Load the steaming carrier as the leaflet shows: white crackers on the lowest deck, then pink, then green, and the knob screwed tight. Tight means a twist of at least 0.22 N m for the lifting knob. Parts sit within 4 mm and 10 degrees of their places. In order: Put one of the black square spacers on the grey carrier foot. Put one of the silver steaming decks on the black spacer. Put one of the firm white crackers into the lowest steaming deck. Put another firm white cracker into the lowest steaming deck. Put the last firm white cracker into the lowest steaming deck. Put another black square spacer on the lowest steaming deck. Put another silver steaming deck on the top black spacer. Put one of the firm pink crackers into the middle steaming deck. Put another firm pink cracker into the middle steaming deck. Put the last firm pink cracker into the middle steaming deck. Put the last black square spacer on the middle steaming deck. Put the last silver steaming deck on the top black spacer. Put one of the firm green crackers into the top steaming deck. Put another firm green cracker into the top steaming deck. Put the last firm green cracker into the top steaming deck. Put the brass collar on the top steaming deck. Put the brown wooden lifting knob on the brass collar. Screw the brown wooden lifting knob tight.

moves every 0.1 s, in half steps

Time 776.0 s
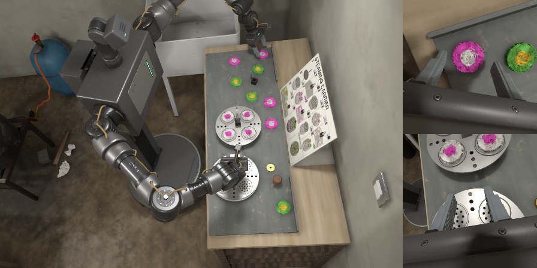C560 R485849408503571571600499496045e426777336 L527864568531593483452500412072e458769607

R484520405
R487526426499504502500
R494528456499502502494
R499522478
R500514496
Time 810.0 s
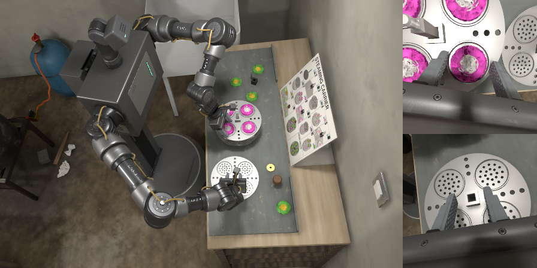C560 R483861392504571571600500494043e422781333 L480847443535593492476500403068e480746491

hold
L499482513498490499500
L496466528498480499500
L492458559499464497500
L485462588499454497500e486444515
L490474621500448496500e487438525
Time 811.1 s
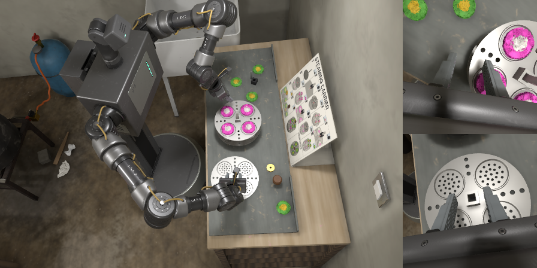C560 R483861392504571571600500494043e422781333 L484842486537591516541499409043e483735509

L597550605504446498500e537548587
L595550602504446498500e530550580
L586550603503446495500e524548574
L578548605503446495500e520548567
L563546591503452495500
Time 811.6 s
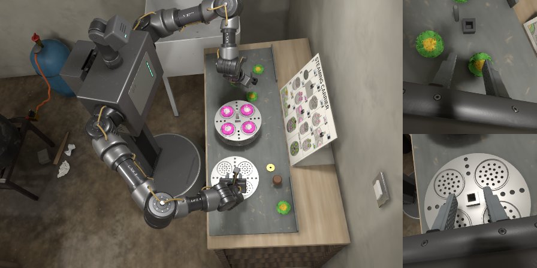C560 R483861392504571570600500494043e422781333 L506854511528590533577500436043e490747529

L550544574504458498500
L531536545503470499500
L517528522501480498500
L504516505
hold
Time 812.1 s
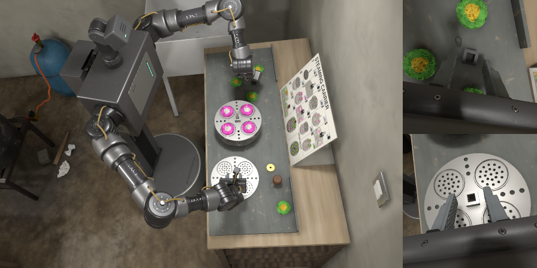C560 R483861392504571571600500494043e422781333 L513862522520589541590500456043e492755534

L500500500500500500500
hold
hold
L503516502500502500500e504520505
L504532505500504500500e506540513
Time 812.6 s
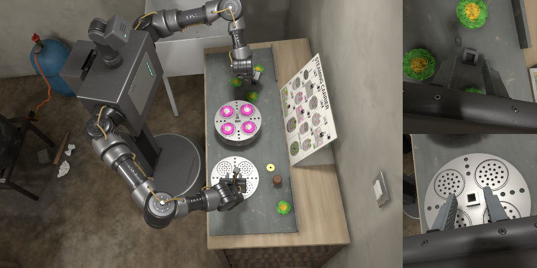C560 R483861392504571571600500494043e422781333 L513863522520589541590500456043e492756534

L506544509500504500500
L505544510
L503530507
L501516503
L500504500
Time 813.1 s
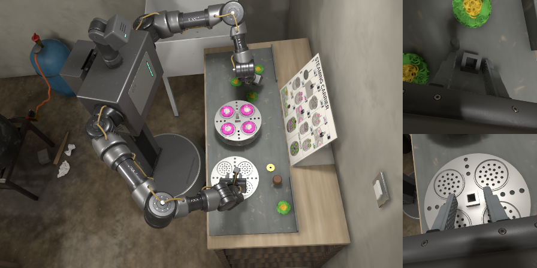C560 R483861392504571571600500494043e422781333 L514871524520589540589500454043e493765535

hold
hold
L500500500500502500476
hold
hold
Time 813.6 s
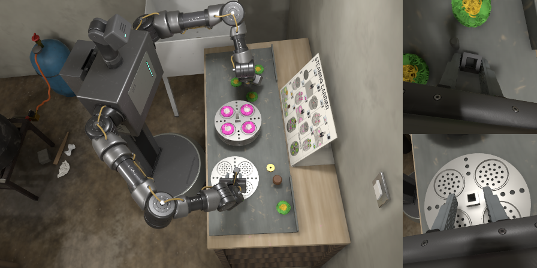C560 R483861392504571571600500494043e422781333 L514872524521589540589500454026e493765535

hold
hold
hold
hold
L500500500500500500490
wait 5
L498488499500510500500
L499476494500522500500
L499462487500540500500
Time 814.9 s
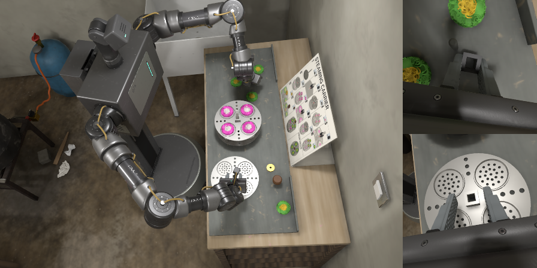C560 R483861392504571571600500494043e422781333 L514869523525589538584500445025e493763536

L496452476500552500500e495470530
L491444466500562500500e494466532
L485442455500564500500e492460524
L482444449500562500500e490452508
L477448443500562500500
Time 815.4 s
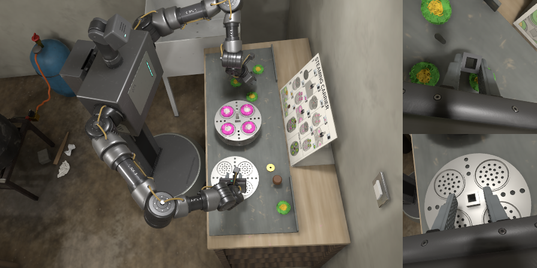C560 R483861392504571571600500494043e422781333 L511856513540589521546500411025e491753541

L476448440500562500500
L478450441500562500500
L478452441500562500500
L476454440499562502500
L473454441499562502500
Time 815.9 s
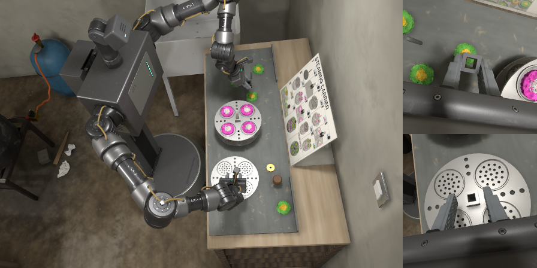C560 R483861392504571571600500494043e422781333 L506844499545589498495501400025e489745545

L474452439497562501500e487472532
L475452442498564499500
L475452442500564500500
L476452440500564500500
L476454440499562502500
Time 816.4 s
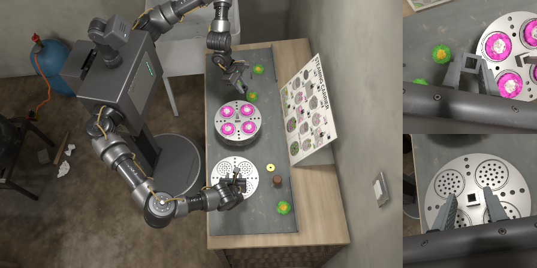C560 R483861392504571571600500494043e422781333 L500832484538589475445501416025e486739552

L474454439499562502500
L471456437500564500500e491488511
L470462434500564500500e494488499
L469468433500564500500e499494490
L474476429499564502500e506502480
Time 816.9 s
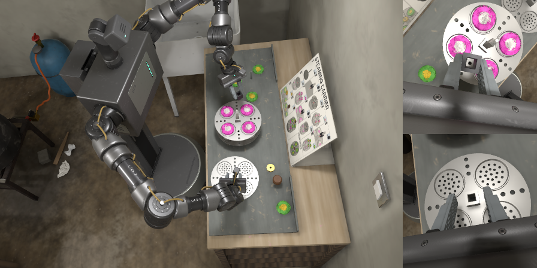C560 R483861392504571571600500494043e422781333 L493823469520589460410500456025e484737553

L478486430499562502500e511508471
L484494438497556501500e510512469
L489500450498548499500
L493504465498536499500
L496504476500524500500
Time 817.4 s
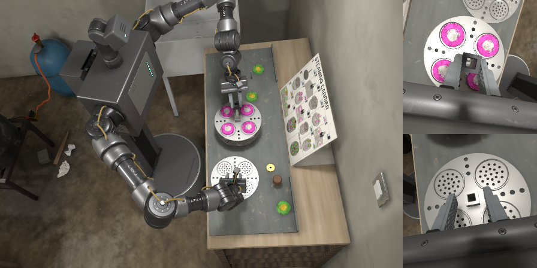C560 R483861392504571571600500494043e422781333 L490822456502589455400500495025e487739546

L499502490500512500500
L499500497
hold
hold
L500510500
L500522500
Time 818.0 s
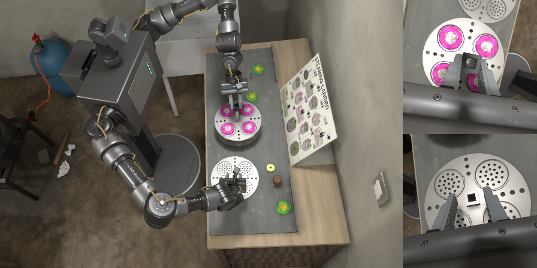C560 R483861392504571571600500494043e422781333 L490823455501589455400500498025e487740545

L500528500
L503526499
L502524501
L500524500
L500526500
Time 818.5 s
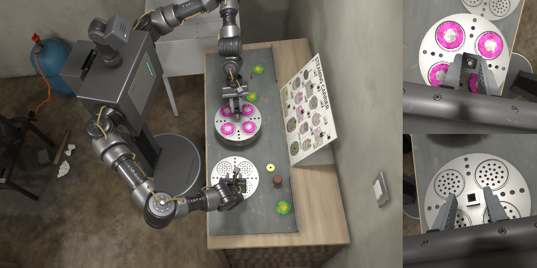C560 R483861392504571571600500494043e422781333 L490830455501589455400500498025e489744544

R499502502 L500528500
R499516506 L500536500
R500532512 L500550500
R501544513 L500550500
R501542513 L500542500e507524493
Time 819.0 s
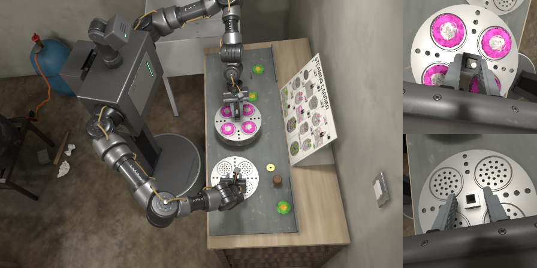C560 R483866394504571571600500494043e423784334 L490839455501589455400500498025e491751543

R499530509 L497528501
R500514507 L499514502
hold
hold
R500500500 L500500500
R500500500500502500475 L500500500500500500515
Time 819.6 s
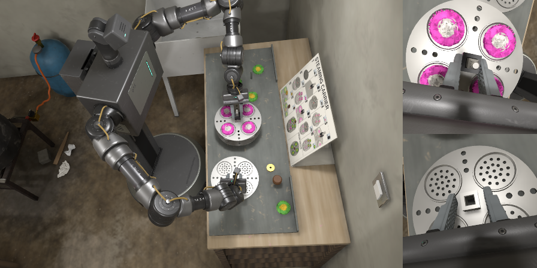C560 R483870396504571571600500494043e424786335 L490843455501589455400500498025e491753543

hold
hold
hold
hold
hold
